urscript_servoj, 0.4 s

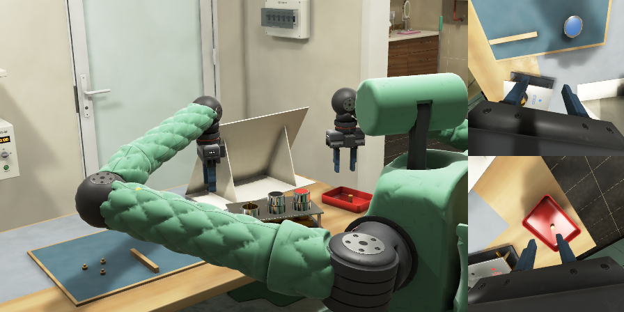R joints 117 96 -96 133 -78 107 84, 450 -520 122, 0 0 -100, -71 -71 0, 40. L joints 99 16 -82 98 100 -99 131, 690 -138 146, -1 0 -100, 73 -68 -1, 66. Torso joints 501. Camera -335 1214 737, 55 -79 -29, -83 -56 -3
servoj([2.0481, 1.6835, -1.6683, 2.3254, -1.3536, 1.8748, 1.4633]) # right
rq_move(163) # right
servoj([1.7243, 0.2731, -1.4326, 1.7134, 1.7460, -1.7219, 2.2864]) # left
rq_move(102) # left
set_torso([0.501])

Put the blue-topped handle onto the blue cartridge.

servoj([2.0440, 1.6875, -1.6731, 2.3284, -1.3599, 1.8688, 1.4609]) # right
servoj([1.6909, 0.3099, -1.4604, 1.6116, 1.6891, -1.7082, 2.1397]) # left
set_torso([0.505])
